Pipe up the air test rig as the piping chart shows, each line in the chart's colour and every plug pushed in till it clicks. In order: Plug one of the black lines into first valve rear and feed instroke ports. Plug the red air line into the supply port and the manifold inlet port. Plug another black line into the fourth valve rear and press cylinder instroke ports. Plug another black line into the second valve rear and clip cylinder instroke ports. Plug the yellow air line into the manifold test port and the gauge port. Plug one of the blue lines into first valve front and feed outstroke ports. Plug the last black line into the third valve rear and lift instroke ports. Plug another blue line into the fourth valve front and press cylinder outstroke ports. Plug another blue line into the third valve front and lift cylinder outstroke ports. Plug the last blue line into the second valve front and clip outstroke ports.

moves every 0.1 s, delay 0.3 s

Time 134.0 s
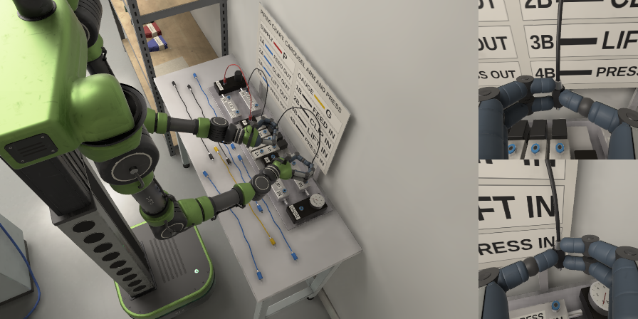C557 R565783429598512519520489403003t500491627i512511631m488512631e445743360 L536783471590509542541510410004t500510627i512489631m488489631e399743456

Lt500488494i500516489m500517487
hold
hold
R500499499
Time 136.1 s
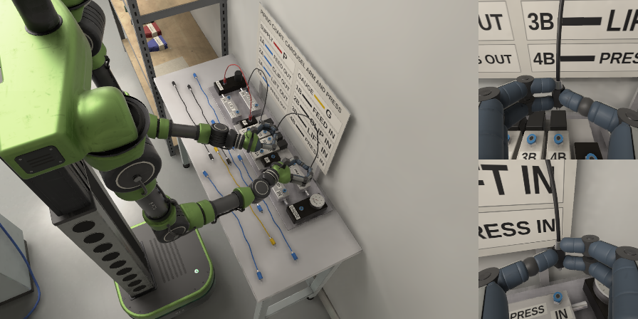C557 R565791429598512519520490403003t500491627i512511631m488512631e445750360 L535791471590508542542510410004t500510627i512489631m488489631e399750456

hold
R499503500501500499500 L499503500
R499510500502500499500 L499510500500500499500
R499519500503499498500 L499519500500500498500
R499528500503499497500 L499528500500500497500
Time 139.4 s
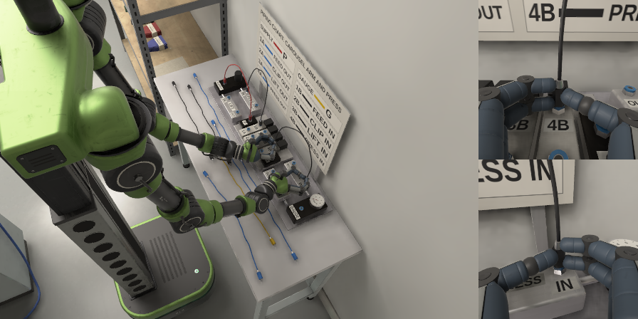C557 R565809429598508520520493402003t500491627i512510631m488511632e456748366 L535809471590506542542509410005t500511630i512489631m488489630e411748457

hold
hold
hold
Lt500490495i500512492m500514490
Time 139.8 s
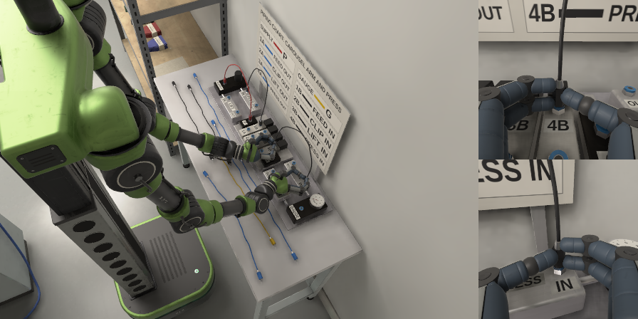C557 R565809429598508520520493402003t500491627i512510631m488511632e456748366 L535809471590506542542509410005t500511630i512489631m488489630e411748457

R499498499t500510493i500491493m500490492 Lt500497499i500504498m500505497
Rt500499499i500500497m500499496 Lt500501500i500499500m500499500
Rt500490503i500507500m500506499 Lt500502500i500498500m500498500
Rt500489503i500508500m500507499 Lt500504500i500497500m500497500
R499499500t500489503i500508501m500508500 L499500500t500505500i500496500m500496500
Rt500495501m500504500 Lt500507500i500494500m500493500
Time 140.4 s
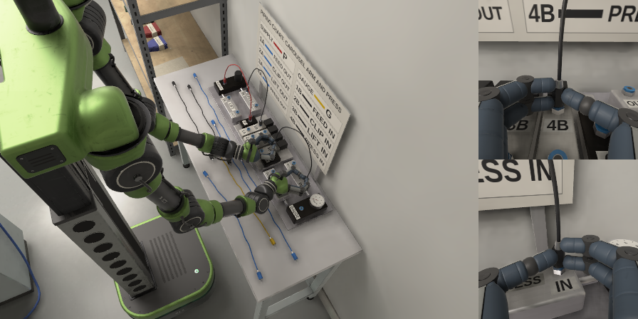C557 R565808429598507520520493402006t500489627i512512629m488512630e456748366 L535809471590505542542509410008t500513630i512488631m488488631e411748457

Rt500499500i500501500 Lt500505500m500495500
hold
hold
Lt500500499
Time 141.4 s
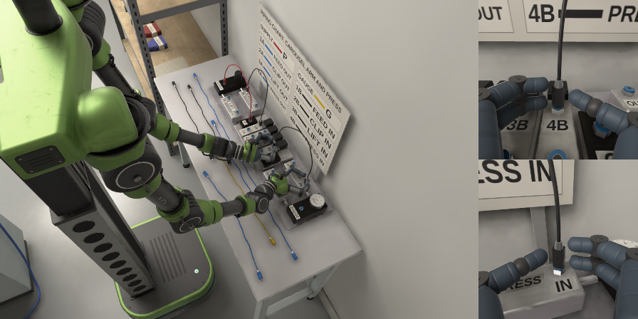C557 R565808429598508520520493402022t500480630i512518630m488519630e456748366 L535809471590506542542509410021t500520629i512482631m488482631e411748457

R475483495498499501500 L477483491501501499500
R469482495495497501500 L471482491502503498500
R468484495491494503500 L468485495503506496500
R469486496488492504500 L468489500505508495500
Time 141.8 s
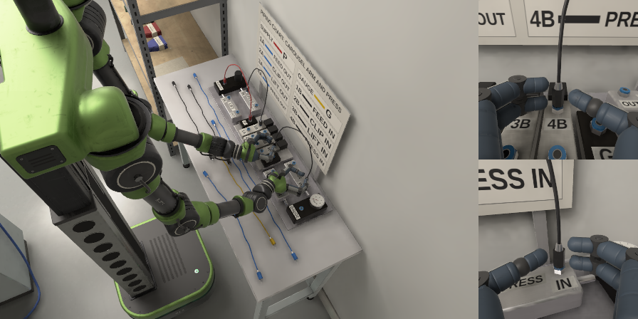C557 R561805428598508520521493402022t500480630i512518630m488519630e450750363 L532805470590506542542509410021t500520629i512482631m488482631e404750457

R471489497485490506500 L467492508507510496500
R470492499482489507500 L466494515509511496500
R465494503480488508500 L459496524510512498500
R459495506478487508500 L453497533512513499500
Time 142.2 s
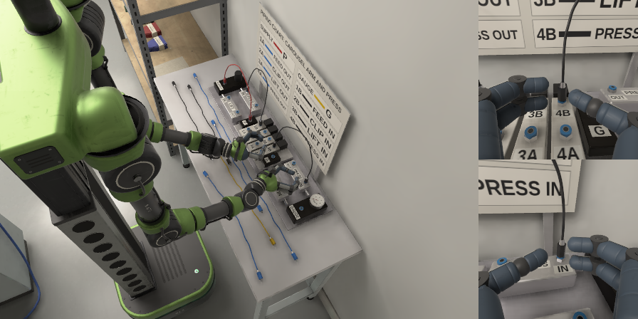C557 R551801428595515527529483406022t500480630i512518630m488519630e437750355 L522801469593500535535512407021t500520629i512482631m488482631e393750456

R455496510477486509500 L446499541513513502500
R453498512477486509500 L442500548515512504500
R452499514478487509500 L440502552515511506500
R453500516479488508500 L440503555515509508500
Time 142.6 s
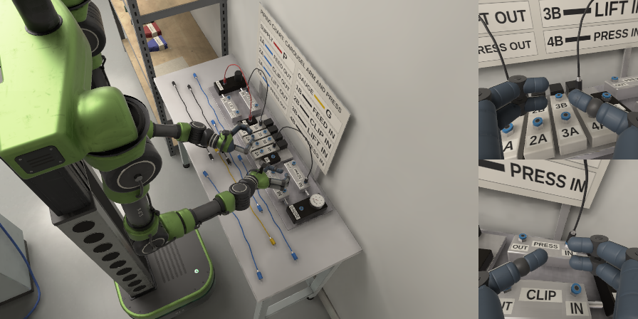C557 R538799430589530535545466417022t500480630i512518630m488519630e429750349 L508800478598495522522523405021t500520629i512482631m488482631e385750453

R453501518480488508500 L442503556514508509500
R455502519481488507500 L442503557514507510500
R455502520482488507500 L443503558514506512500
R456503520482489507500 L444502559515505513500
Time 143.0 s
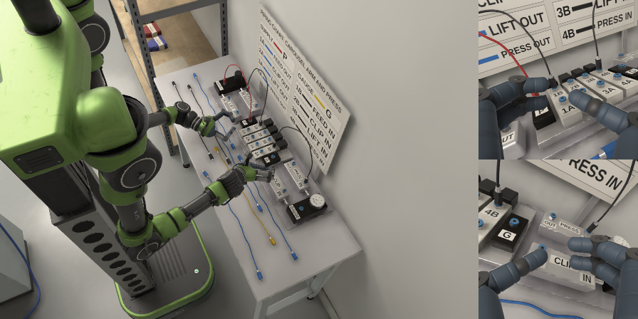C557 R523800435580547538559453434022t500480630i512518630m488519630e427749345 L489801494600500509508539408021t500520629i512482631m488482631e385750448

R456503521482489507500 L444503559515504514500
R456504522482489507500 L444503559515503515500
R457505523483489508500 L444503558514503517500
R457506523483489508500 L445503559515502519500
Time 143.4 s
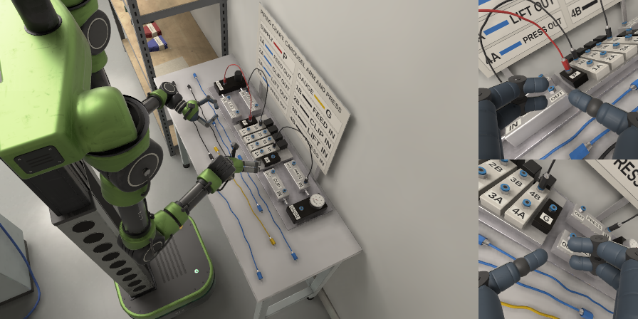C557 R507801443570561537571446455022t500480630i512518630m488519630e430749344 L469803515599514503495555417021t500520629i512482631m488482631e390750451

R458507523482488508500 L446503559515502522500
R458507523481488508500 L446504559515502524500
R459508523481488508500 L447505558515502526500
R460509523481487508500 L448505557516502528500
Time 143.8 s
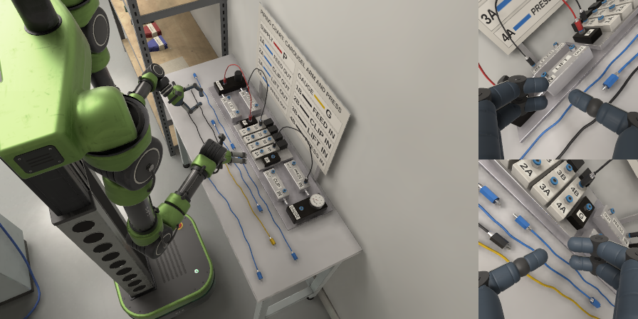C557 R495803449561572532579445472022t500480630i512518630m488519630e435750349 L453805531595531504482564425021t500520629i512482631m488481631e392750460

R462510522481487509500 L452505554516502530500
R464510521480487509500 L456506550515502532500
R469511518480488509500 L462506544514502533500
R473511516481488508500 L467507539514502534500
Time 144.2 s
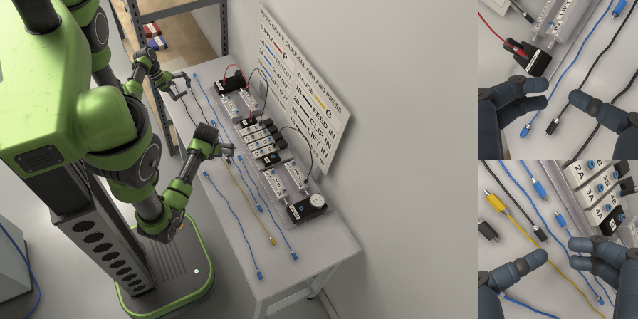C557 R482807457551583524586449495022t500480630i512518630m488519630e440750361 L436808549582557509461567437021t500520629i512482631m488481631e393749470

R478511513482488508500 L474507533513503535500
R481511511482488508500 L479508527512503535500
R486511509483489508500 L486508521511504534500
R489511507484490507500 L491508515510504532500
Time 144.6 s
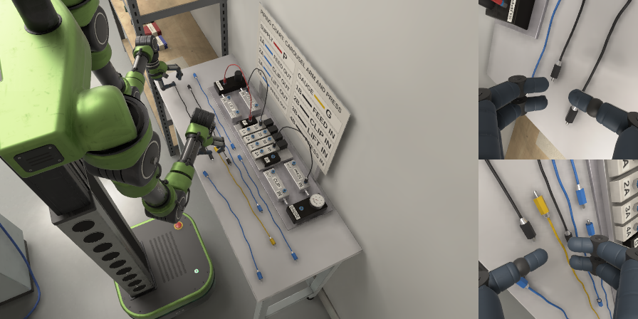C557 R472811463541591511589458517022t500480630i512518630m488519630e444748376 L423811563556581518437556446021t500520629i512482631m488481631e394748476

R493509504487492506500 L495506510508504527500
R495506502490493504500 L497505506506503521500
R497503500494496503500 L498503503504502513500
hold
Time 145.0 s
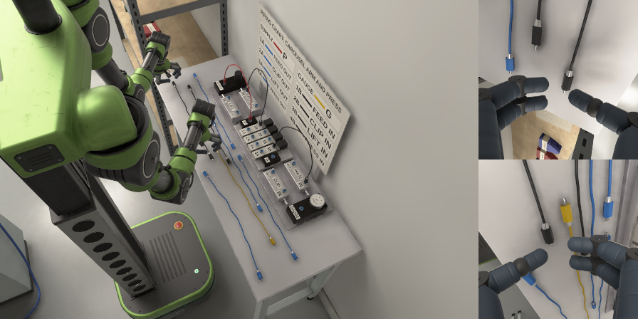C557 R468815465533594499589469534022t500480630i512518630m488519630e446744388 L419815569526593525418535454021t500520629i512482631m488481631e398747479

L500499499501500503500
hold
L500499499
hold
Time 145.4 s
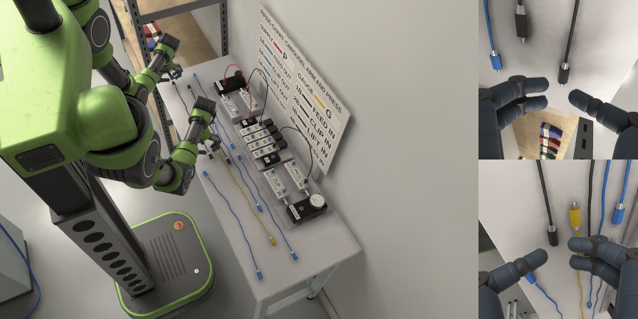C557 R467816465531595495588474539022t500480630i512518630m488519630e447743392 L418816570516595528414527457021t500520629i512482631m488481631e399747480

hold
hold
hold
R500500498 L500498498
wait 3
R502512499500500505500t500502500i500498500m500498500 L502512498496500507500t500498500i500502499m500502500
R503523499500499509500t500502499i500499500m500499500 L504522497493500513500t500497499i500503499m500502499
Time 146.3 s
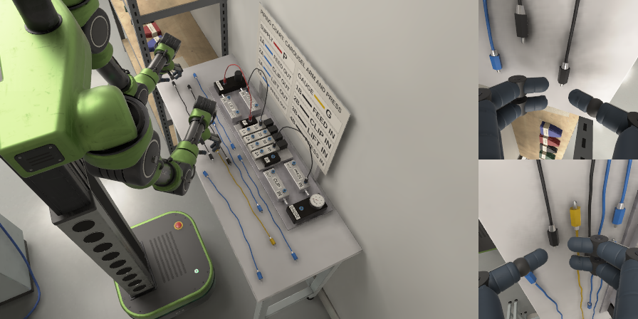C557 R467816465531595495588474539022t500480630i512518630m488519630e447743392 L418816570515595528414526456021t500520629i512482631m488481631e399747480

R503525499501499509500t500507496i500495498m500495498 L505525498492500516500t500498500i500502500m500502500
R502520500t500502499i500498500m500499500 L503519498494500514500t500496498i500504499m500503499
Rt500506497i500496498m500496498 L501510498496500509500t500501500i500500501m500500501
R499505498500500501500t500498502i500501501m500500501 Lt500500501i500499500
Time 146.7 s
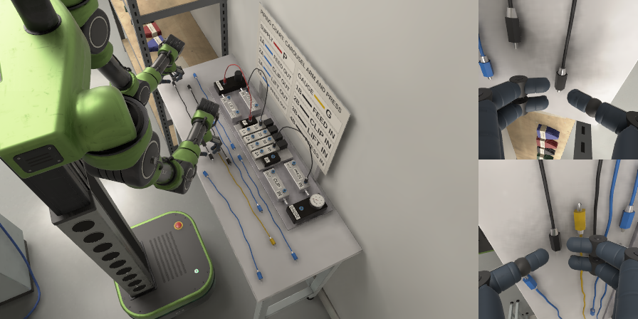C557 R468821465524597494590480540018t500482629i512517630m488518630e449742394 L419821569505597522412515455017t500518629i512484630m488483630e403745485

R494501495499500502500 L498501498
R490501494499500503500 L498502498i500499500
R487501493499500503500m500501501 L499502499
R486501493498500503500 L499502499
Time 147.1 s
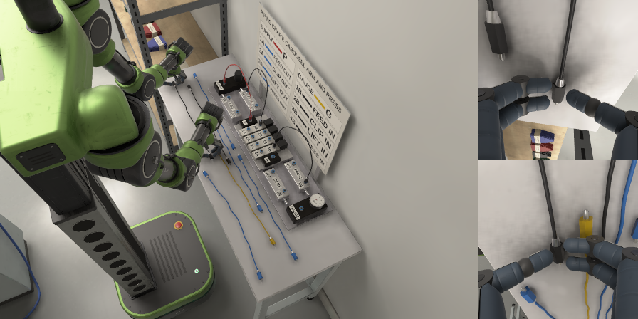C557 R468824465522597495590482540014t500484628i512515630m488516630e449741395 L419824569497598519411506455017t500517629i512484631m488483631e405743489

R490501496495501504500 L500502499
R494501499491501506500
R498501501492501506500
hold
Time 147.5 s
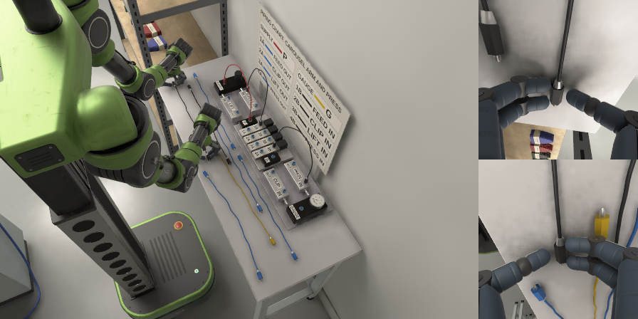C557 R464825463518598492591486540016t500483629i512516630m488516631e449741395 L419825569497598519411506455017t500517630i512483631m488483631e405743489

hold
R500499498
hold
L499499498
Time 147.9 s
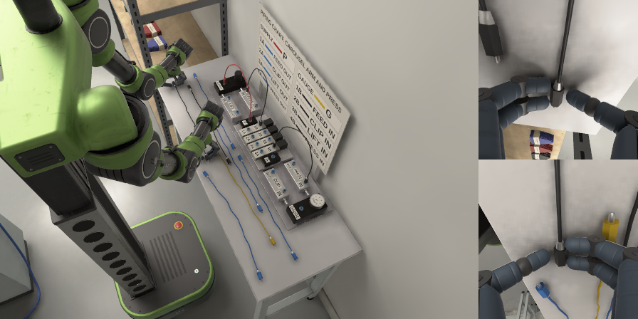C557 R463825464513598485591494540016t500483629i512516630m488516631e451738401 L419825569497598519411506455017t500517629i512483631m488483631e405743490

hold
Rt500504500i500496500m500496500 Lt500496500i500504500m500505500
R500500499i500495500m500495500 L500500499t500495500i500505500
R501501499t500505500m500495500 L501500499t500495500i500505500m500506500
R501501499t500505500i500495500m500495500 L501501500t500495500i500505500m500506500
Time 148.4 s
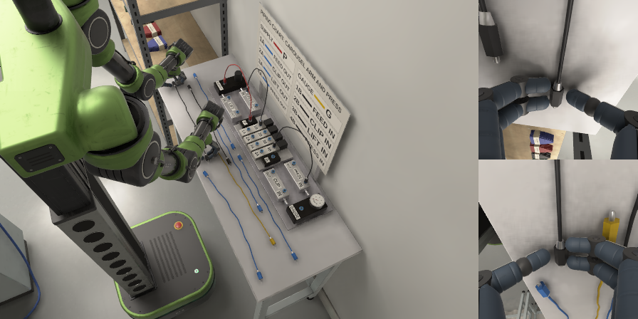C557 R463825464513598485591494540016t500483629i512516630m488516631e451738401 L419825569497598519411506455017t500517630i512483631m488483631e405743489

R502502500t500499500i500500501m500495500 L501501500t500499500i500501500m500501499
Rt500503499i500498499m500498499 L501502500t500497498i500502499m500503498
Rt500503498m500498498 L501501500i500502498
R500500499500500499500t500505498i500497498 L501500499501500499500t500496498i500503498m500504498
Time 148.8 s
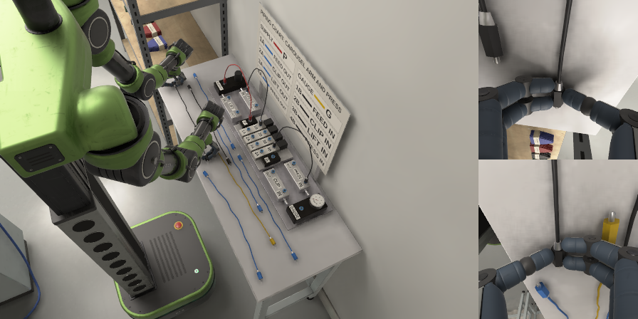C557 R464825464513598485591494540007t500487630i512512631m488512631e451738401 L419825569497598519411506455007t500513630i512488631m488488632e405743490

R500496500501500498500 L501496499501500498500i500503499
R499488501503500494500m500497499 L501488497503500495500
R498479502504500491500 L501479496505500491500
R497475501505500489500 L500474494506500489500
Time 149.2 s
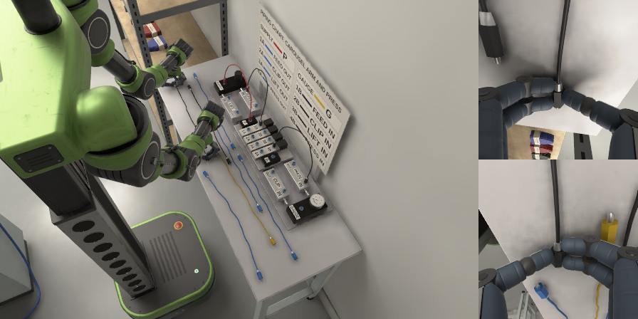C557 R464825464513598485591494540007t500487629i512511630m488511631e451738401 L419825569498598519411507455007t500512629i512488630m488488631e405743489

R496476500505500490500t500504498i500496499m500496498 L500475494505500490500t500495498i500504498m500504498
R498483500503500493500 L499482495503500493500
R499491500502500496500t500505497i500495498m500495497
Lt500494497i500505497m500506497
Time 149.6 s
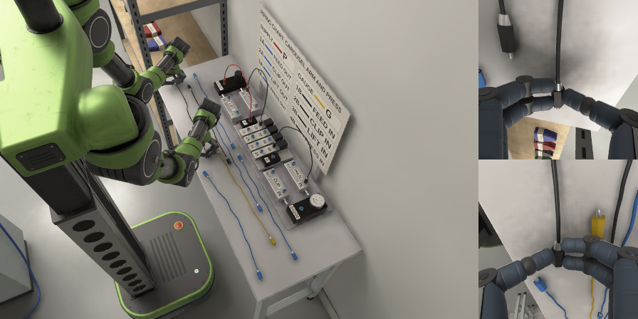C557 R464820465522597489590484540007t500488629i512512630m488511631e448741395 L420820568507597524412517456007t500512629i512488631m488489631e402746482

R500499500t500507497i500494497m500494497
hold
Lt500493496i500507497m500507497
Rt500507496i500493496m500493496
